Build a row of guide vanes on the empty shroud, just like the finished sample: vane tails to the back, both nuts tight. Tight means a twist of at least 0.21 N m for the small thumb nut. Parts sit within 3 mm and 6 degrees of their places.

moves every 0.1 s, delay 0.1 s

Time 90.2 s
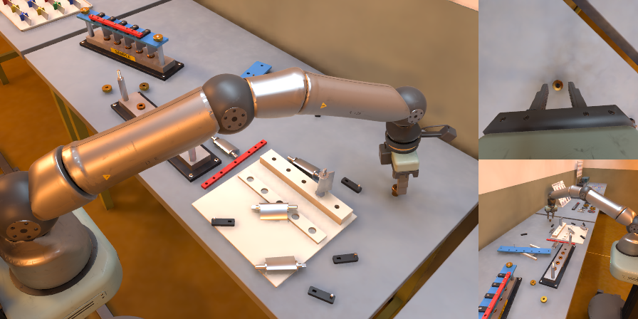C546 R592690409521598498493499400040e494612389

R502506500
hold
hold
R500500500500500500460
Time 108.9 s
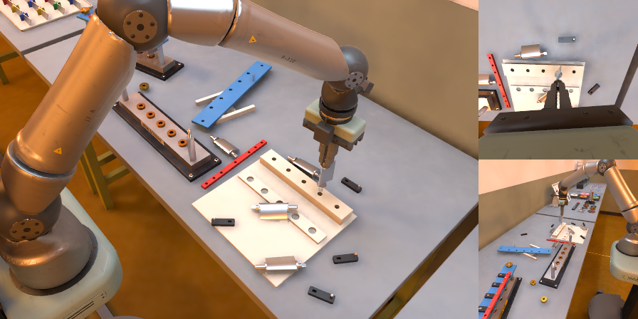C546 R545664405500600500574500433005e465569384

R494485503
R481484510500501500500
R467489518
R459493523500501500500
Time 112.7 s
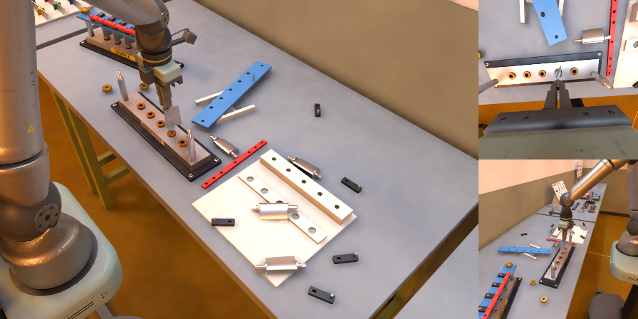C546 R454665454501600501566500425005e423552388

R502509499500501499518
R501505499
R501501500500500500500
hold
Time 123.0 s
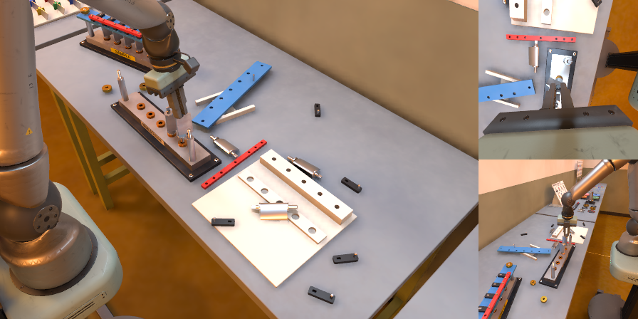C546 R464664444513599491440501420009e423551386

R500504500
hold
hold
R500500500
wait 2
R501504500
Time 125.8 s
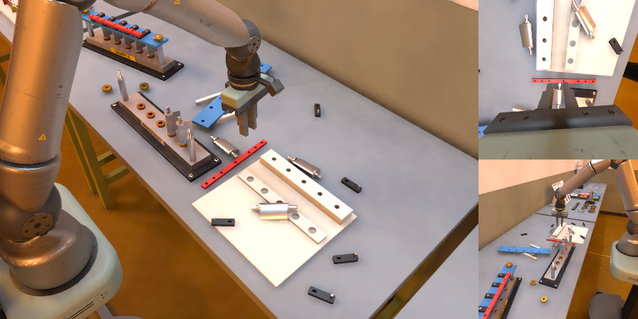C546 R507668433506600496436500423020e444559390

R551511486502501502500
R551512486
R550512486501501501500
R547514487502502502500
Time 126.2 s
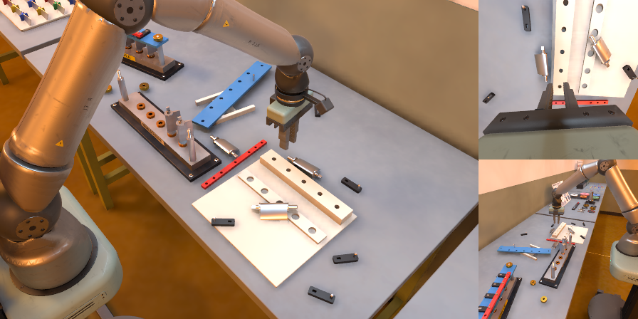C546 R530673427502600498435500424020e460568392

R542517488
R527519493
R511519498501500500500
R503511500
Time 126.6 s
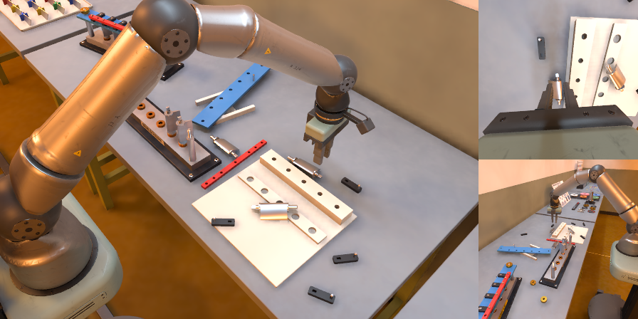C546 R548680422500600500434500425020e473580391

hold
hold
hold
hold
R499508500500502500500
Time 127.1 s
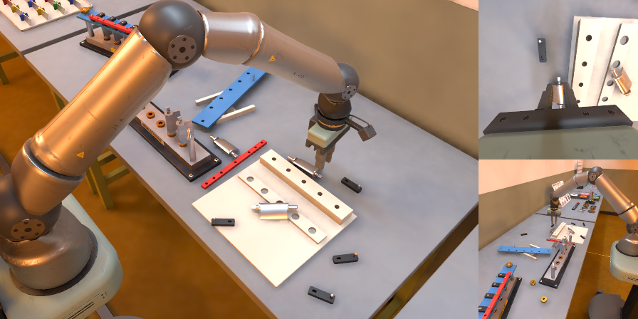C546 R548683422500600500434500425020e475581391

R499516500500503500500
R499521500500502500500
R499521500500502500500
R500517500
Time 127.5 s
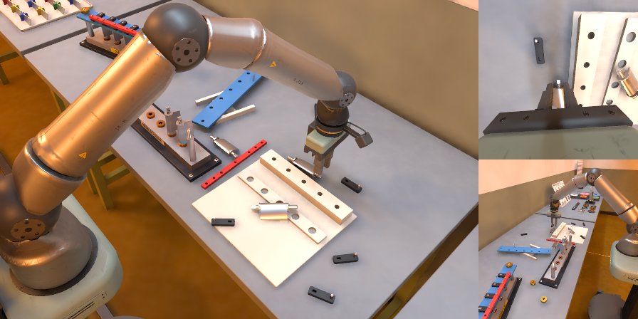C546 R548690422500600500432500427020e477585393

R500512500
R500507500
hold
hold
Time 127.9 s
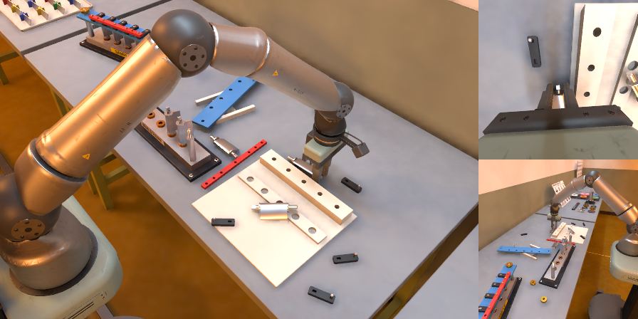C546 R548695422500600500431500428020e478586394

R500499500500500500480
hold
R500500500
hold
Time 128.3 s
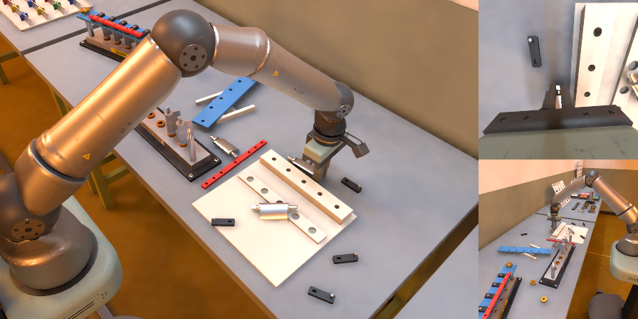C546 R548695422500600500431500428009e478586394

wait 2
R499491500500500500509
R498481502
R495475504
R493473507
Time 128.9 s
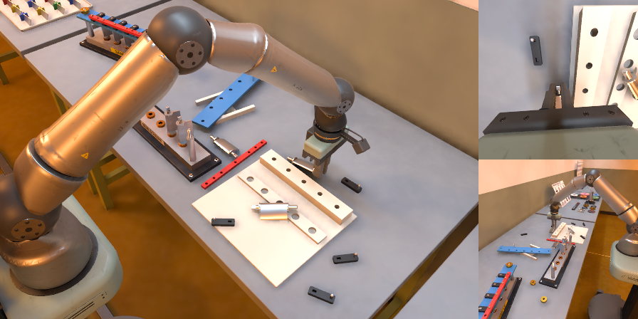C546 R548691422500600500431500428010e476584393

R490473510
R487475512
R484479515
R482481517
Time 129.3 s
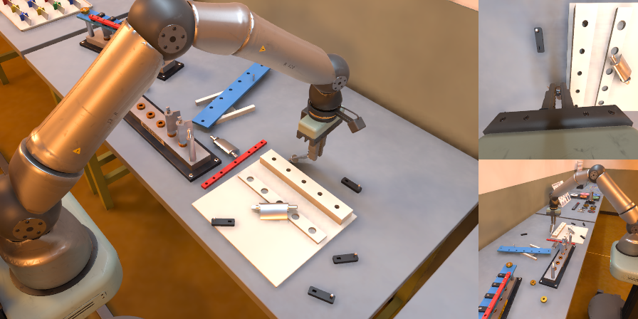C546 R543679426500600500431500428010e470578393

R482484518
R483485517
R489483511
R496482503
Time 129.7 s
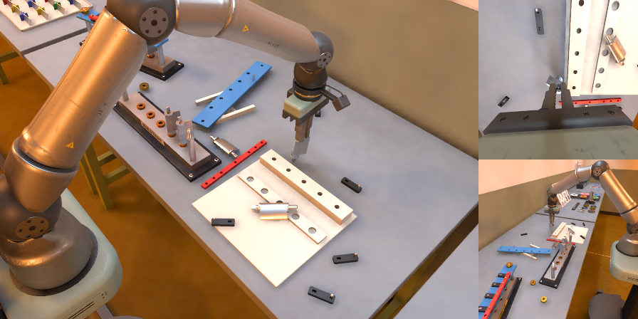C546 R535672434500600500431500428010e464573395

R500488500
hold
hold
hold
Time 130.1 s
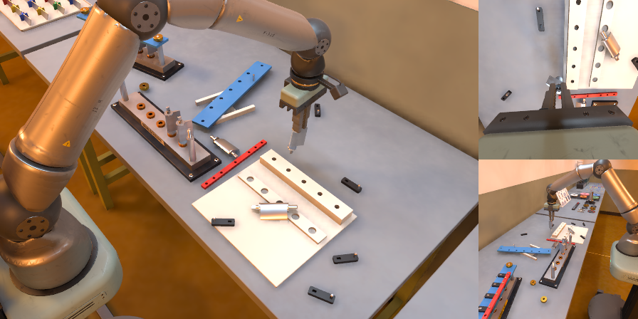C546 R534667435500600500431500428010e462571395

R498491501500500500490
R493483503
R478481509499499499500
R463485515
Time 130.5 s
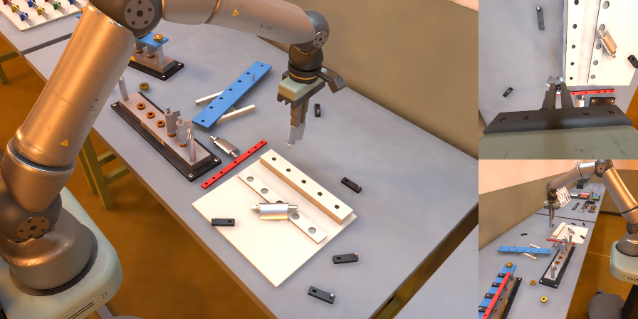C546 R532662436500600500431500428009e460570394

R454488518499499499500e472481496
R452491519499499499500
R451492519499498499500
R450492520499498499500
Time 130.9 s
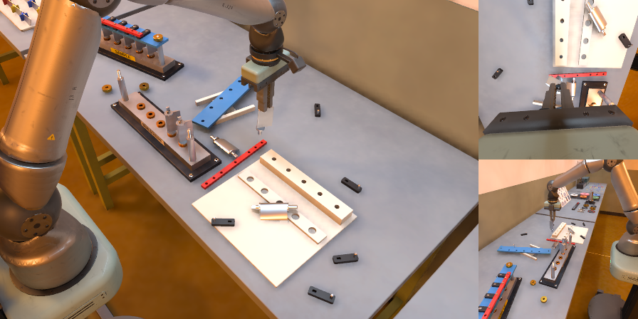C546 R511657444502600499432501426009e448562393

R451492520
R451493520500499499500
R450493520499498499500
R450492519
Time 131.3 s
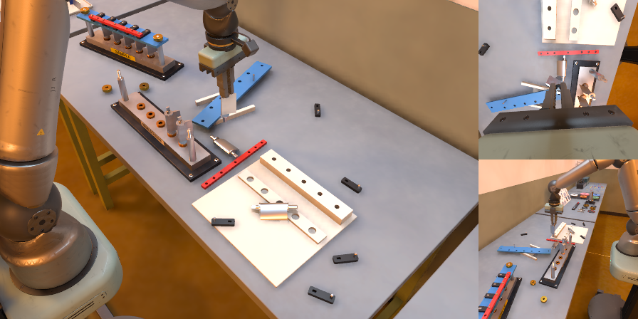C546 R489654453505600498434501425009e435556392

R451492520499499499500
R451492520499499499500
R451492520499498499500
R451493519499498499500
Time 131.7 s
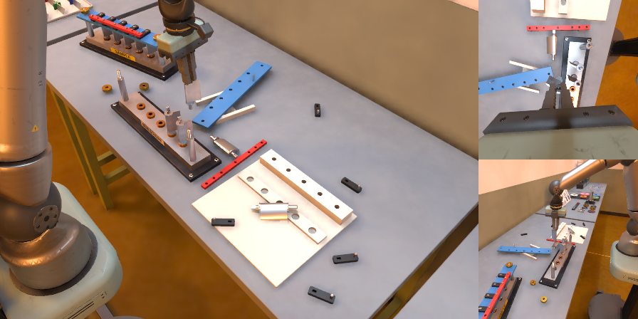C546 R467650462506600496436501423009e426554391

R451496519
R452503519500499499500
R461518516499499499500
R471530512499499500500
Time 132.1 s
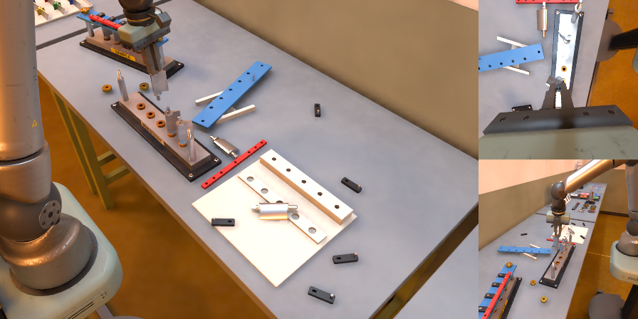C546 R445651470509600495437502422009e420553393

R485530507500499500500
R495522502
R499512500
hold
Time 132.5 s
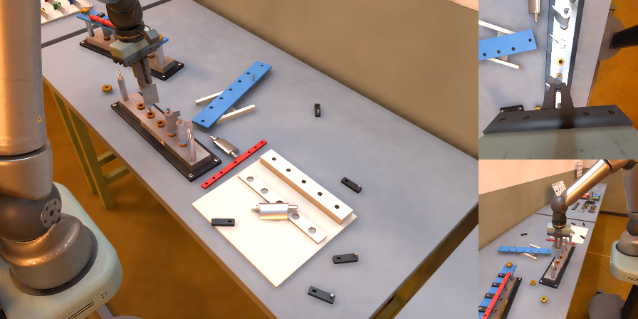C546 R440663473509599495438501421009e420556400

hold
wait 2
R501501500500499500500
R501502499500498501500
R500503499
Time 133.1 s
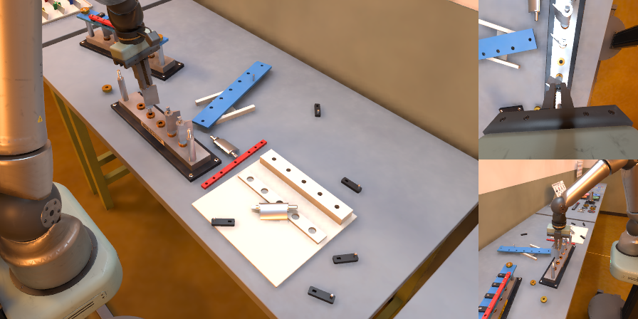C546 R440663473509600495439501421009e420556400

R500503500
R500504500
R500504500
R500503500
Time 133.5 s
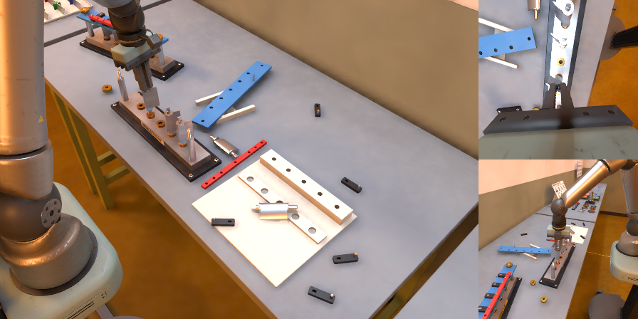C546 R440665473508600495440501420009e420557401

hold
hold
hold
R502503500
R503507500
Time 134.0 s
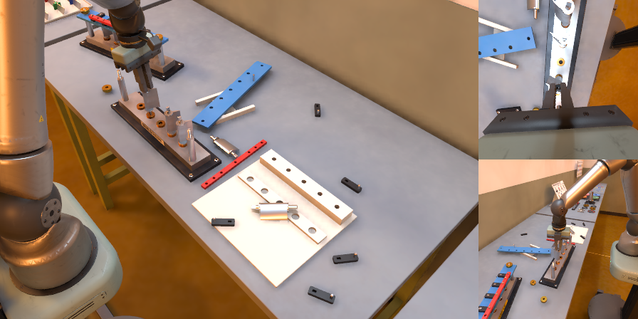C546 R440666473508600495440501420009e420557402

R502509500
R502509500500500500514
R501506500500500500513
hold
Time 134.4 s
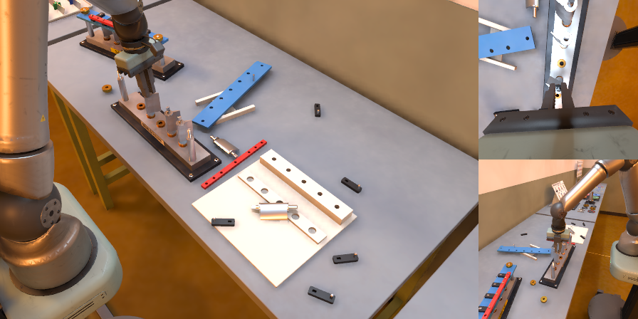C546 R441670473508600495440500420023e421558403

hold
hold
hold
R500492500
R501482499
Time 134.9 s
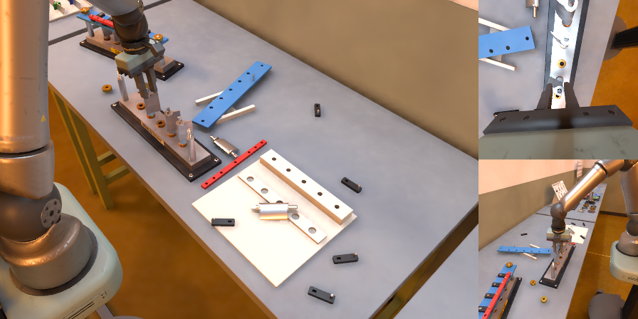C546 R441669472508600495440500420022e421558403

R503473497501499500500
R506469492500498500503
R516476480500496500500
R527486469500493501495
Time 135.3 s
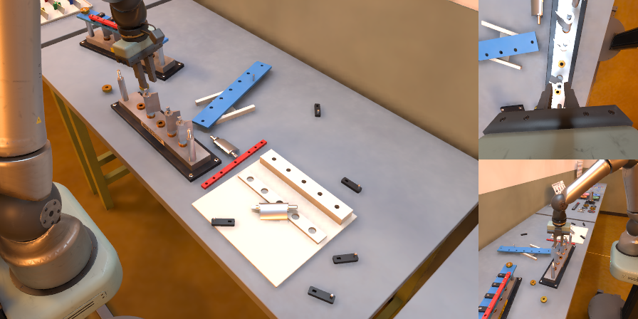C546 R442659471508600496441501419025e420555397

R533496462500491501500
R534504461500491501500
R534507461499491501500
R534506461499491501500
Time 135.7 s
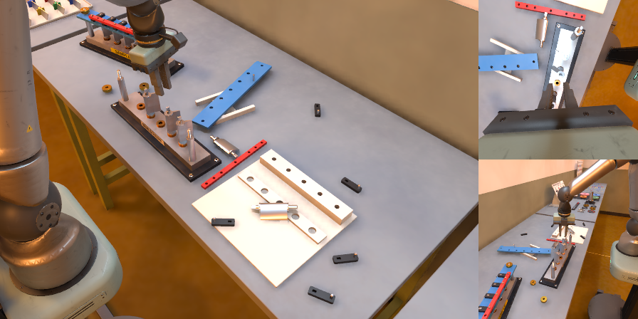C546 R456656455507600497451501413020e421551386

R534506461500491501500
R534506460500491501500
R534506460500491501500
R534506460500491500500
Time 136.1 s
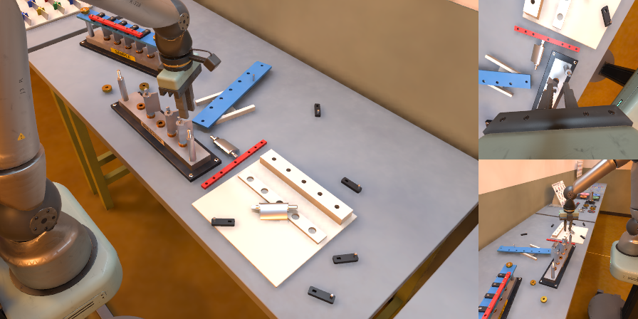C546 R471659437505600498464500407020e423550379

R534507460500491500500
R534507461500491501500
R534506461500491501500
R534507461500492500500
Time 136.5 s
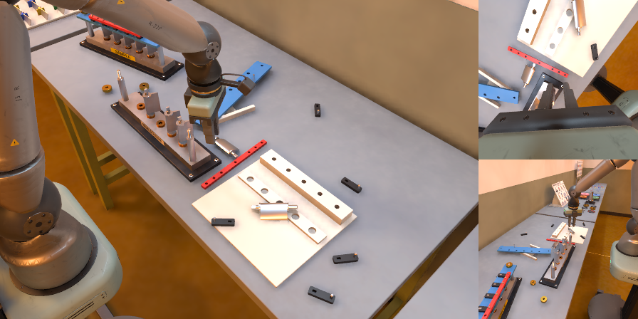C546 R486662420504600499478500403020e426550376

R534511461500492500500
R531517464500492501500
R525528471500493500500
R517536480500495500500
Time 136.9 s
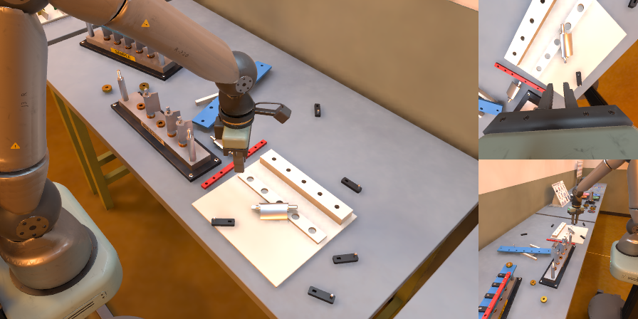C546 R501667403503600500490500400020e435551375

R509533489499497500500
R503524496
R500512499
hold
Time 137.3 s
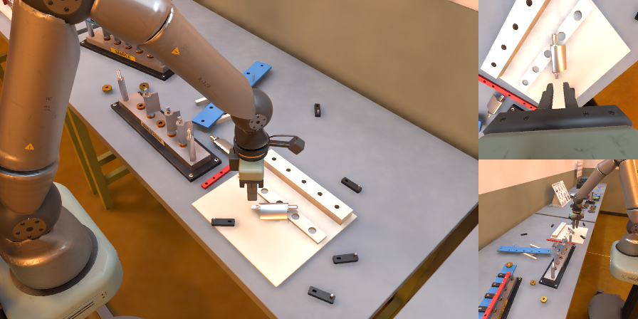C546 R506681397503600500495500400020e445556378

R500500500
hold
hold
R502507502501504502500
R503515503501508503500
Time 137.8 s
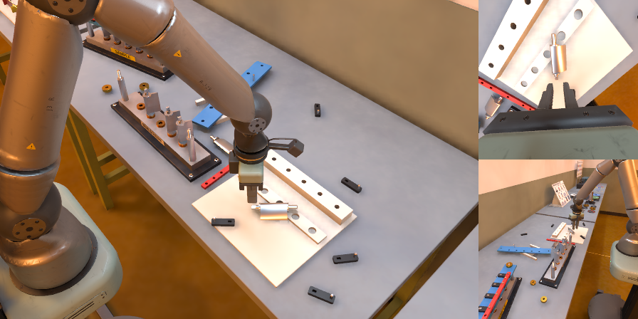C546 R506682397503600500495500400020e446556379

R502520501500506502500
R500520500e516509503
R500518500
R501513500
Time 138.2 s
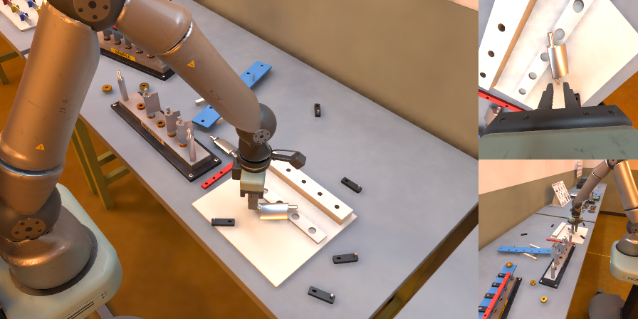C546 R507690397500600500488500401020e453560381

R500507500
hold
hold
R499500500500500500480
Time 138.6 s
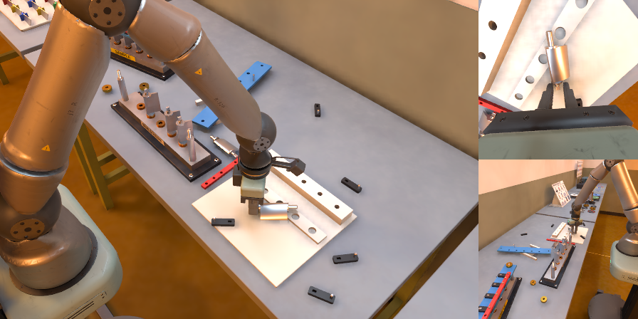C546 R507694397500600500488500401020e456562382

hold
hold
hold
hold
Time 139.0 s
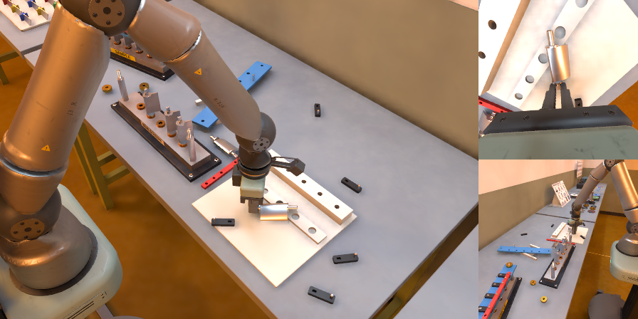C546 R507694397500600500488500401009e455562382

hold
R501492500500500500509
R502484500
R503478499
R506475499
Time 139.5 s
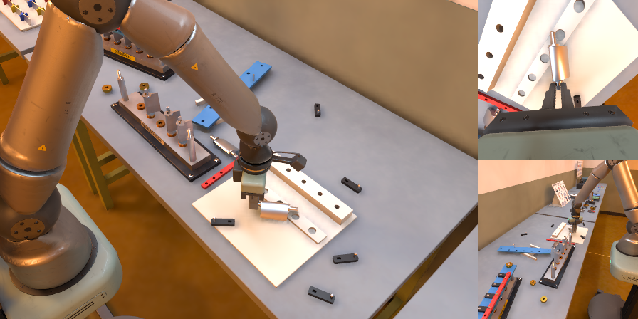C546 R507689397500600500488500401010e453560381

R510474499
R512476499
R515479498
R518481497
